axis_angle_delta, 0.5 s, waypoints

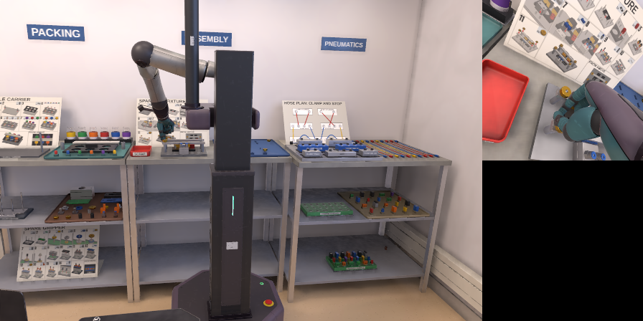R 432 299 86, 1 1 -100, 98 -22 1, 0, tips 23 49 119, 15 62 126, 7 44 65, -10 42 58, -22 41 52. Base. Camera -1489 186 472, 96 -15 -25, -15 -99 3

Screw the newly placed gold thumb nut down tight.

position: -0.3 -0.2 0.3; rotation: -0.49 0.87 -0.09 0.3; gripper: 3.1; thumb: -1.0 -3.5 0.6; index: -0.1 1.2 0.0; middle: 0.0 -0.1 0.8; ring: 0.0 -0.2 0.7; little: 0.0 -0.2 0.6
base: 0.0 0.0 0.0
